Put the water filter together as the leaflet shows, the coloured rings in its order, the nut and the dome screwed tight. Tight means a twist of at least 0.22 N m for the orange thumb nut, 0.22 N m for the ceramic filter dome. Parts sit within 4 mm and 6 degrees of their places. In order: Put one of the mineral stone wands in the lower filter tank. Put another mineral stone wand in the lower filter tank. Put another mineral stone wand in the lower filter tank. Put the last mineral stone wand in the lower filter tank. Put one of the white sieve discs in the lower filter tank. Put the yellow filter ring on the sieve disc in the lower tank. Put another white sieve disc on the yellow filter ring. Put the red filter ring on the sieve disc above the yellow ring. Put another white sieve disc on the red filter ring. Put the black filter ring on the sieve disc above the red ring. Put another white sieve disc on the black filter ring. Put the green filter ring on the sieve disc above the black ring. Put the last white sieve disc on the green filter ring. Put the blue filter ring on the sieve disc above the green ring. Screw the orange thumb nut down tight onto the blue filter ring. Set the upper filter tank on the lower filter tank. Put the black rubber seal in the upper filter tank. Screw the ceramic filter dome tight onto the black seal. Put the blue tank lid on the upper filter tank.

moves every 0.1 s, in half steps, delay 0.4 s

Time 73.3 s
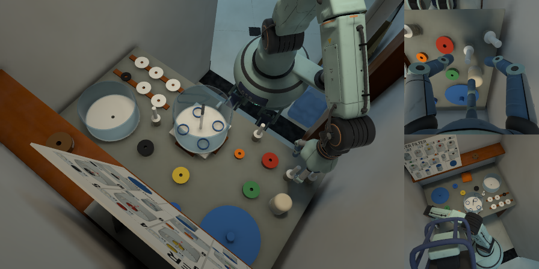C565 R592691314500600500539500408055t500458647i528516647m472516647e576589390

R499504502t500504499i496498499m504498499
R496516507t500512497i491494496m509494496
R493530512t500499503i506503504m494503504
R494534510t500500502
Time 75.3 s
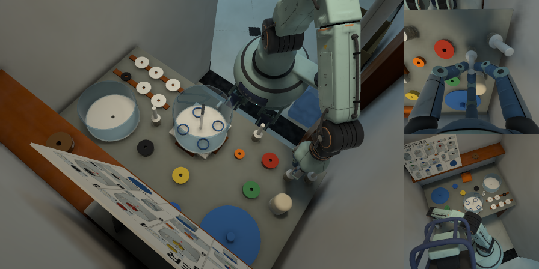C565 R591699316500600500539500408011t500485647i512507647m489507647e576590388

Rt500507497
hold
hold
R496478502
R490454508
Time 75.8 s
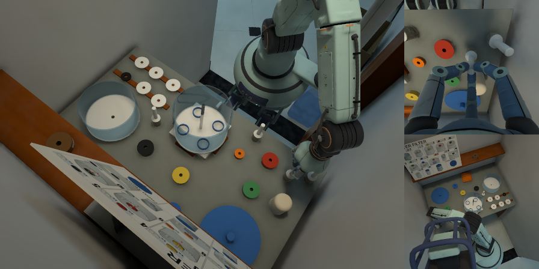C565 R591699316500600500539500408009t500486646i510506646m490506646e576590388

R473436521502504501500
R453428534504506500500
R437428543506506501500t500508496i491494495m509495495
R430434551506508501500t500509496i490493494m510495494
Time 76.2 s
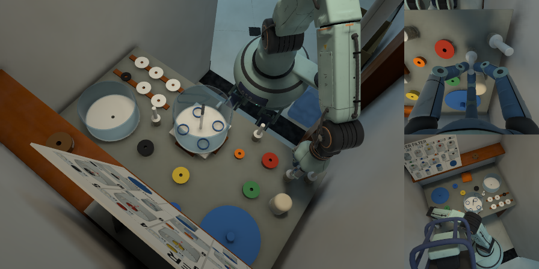C565 R591696316500600500539500408009t500486647i510506646m490506646e575589391

R426436555508508503500t500510495i489492493m511494493
R424438556508508503500
R426440555508510503500
R423440555508510503500i489493493m510494494
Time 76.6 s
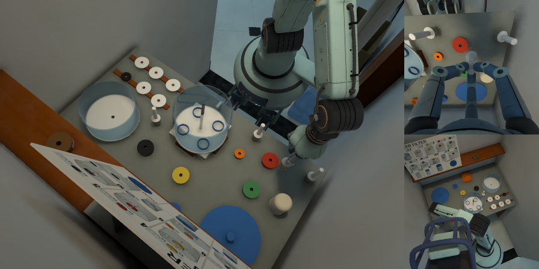C565 R580681324500600503535502406009t500486646i510506646m490506646e572585404

R423442555510510504500
R421448554510510504500
R416458556510510504500
R409470559510510504500
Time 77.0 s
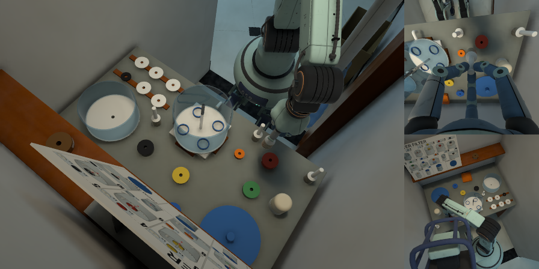C565 R564668336499600507529507404009t500486646i510506646m490506646e573582417

R407488558507508504500
R408504556507508504500
R406516556507508504500
R408524556507506504500
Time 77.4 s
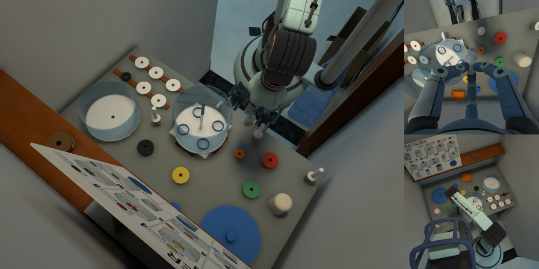C565 R546657349499599513522513403009t500486646i510506646m490506646e576582422

R424534547505504503500
R443546535
R468562518
R487576506
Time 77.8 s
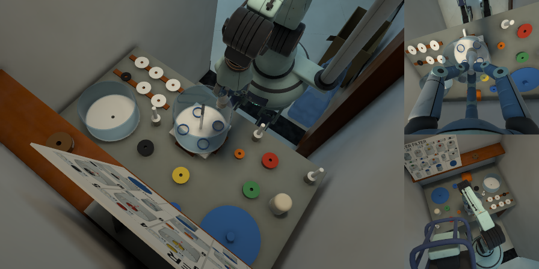C565 R527659361498599516516517403009t500486646i510506646m490506646e577582420

R497582501
R500582500501500503500
R500564500
R502546501
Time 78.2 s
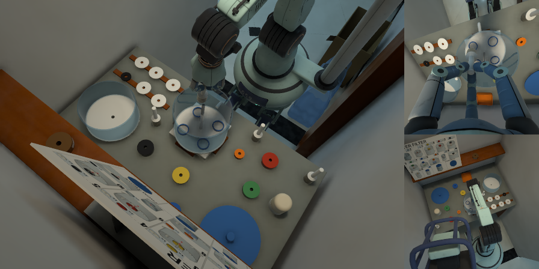C565 R516670367498598518514518403009t500486646i510506646m490506646e574582415

R502524501
R500508500
hold
R500500500
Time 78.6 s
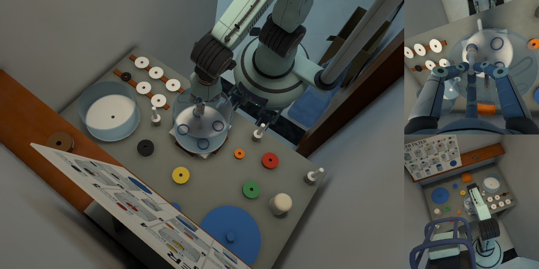C565 R516685367497598519514519403009t500486646i510506646m490506646e571583411

R500500500
hold
hold
R499500502
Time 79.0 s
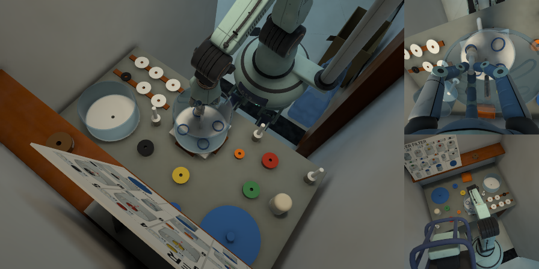C565 R516687367497598519514519403009t500486646i510506646m490506646e570583411

R498504503
R497506505
R496506507
R497506505m509493494
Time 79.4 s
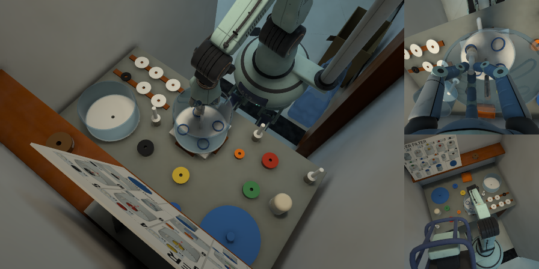C565 R516688367497598519514519403009t500486646i510506646m490506646e570583411

R499508502
R500510500
R500512500
R500512500
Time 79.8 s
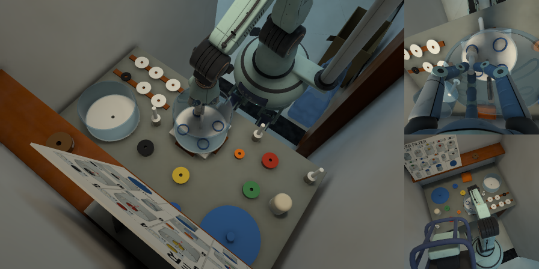C565 R515689369497598519514519403009t500486646i510506646m490506646e570584411

R501510498
R501510498
R500508500
R500500500
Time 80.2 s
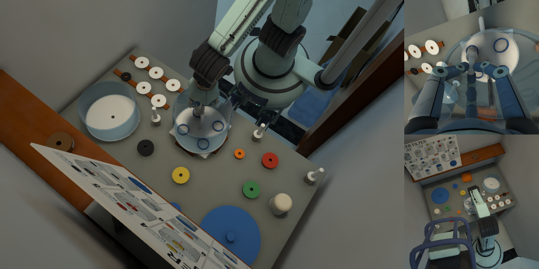C565 R515691369497598519514519403009t500486646i510506646m490506646e569584410

hold
R500500500
hold
hold
hold
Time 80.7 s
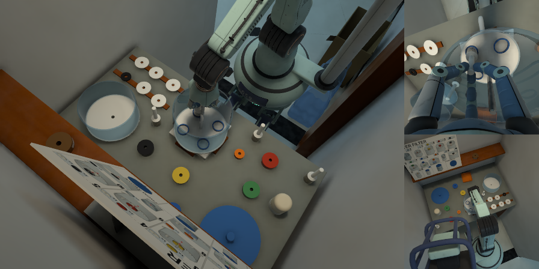C565 R516692368497598519514519403009t500486646i510506646m490506645e569584409

Ri490493494m509494495
Rt500505498i495497498m504497498
Rt500499500i501500500m499500500
Rt500497500i502501500m498501500
Rt500496500i504502500m496502500
Rt500496500
Rt500497500i503502500m497502500
hold
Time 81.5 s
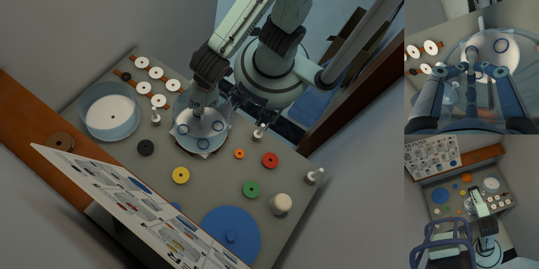C565 R516692368497598519514519403012t500484647i511507646m488506646e569584409

hold
hold
R500498500
hold
